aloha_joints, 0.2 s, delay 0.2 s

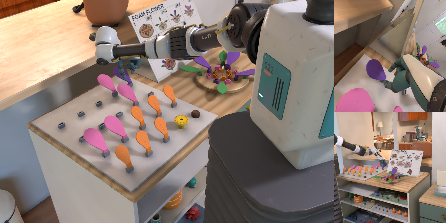R joints 9 60 52 28 -96 118, 196 -768 71, 0 0 -100, -86 -51 0, 16, tips 15 25 124, 15 69 126, 6 43 74, -10 40 66, -22 39 60. Torso joints 397. Base. Camera 442 449 774, -26 -76 -59, -94 33 -2
[0.157, 1.045, 0.909, 0.484, -1.677, 2.056, 0.17, 0.015, 0.025, 0.124, 0.015, 0.069, 0.126, 0.006, 0.043, 0.074, -0.010, 0.040, 0.066, -0.022, 0.039, 0.060, 0.397, 0.000, 0.000, 0.000]

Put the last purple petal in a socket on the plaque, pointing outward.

[0.155, 1.041, 0.911, 0.477, -1.675, 2.060, 0.17, 0.015, 0.026, 0.124, 0.015, 0.069, 0.126, 0.006, 0.044, 0.074, -0.010, 0.040, 0.066, -0.021, 0.039, 0.060, 0.397, 0.000, 0.000, 0.000]
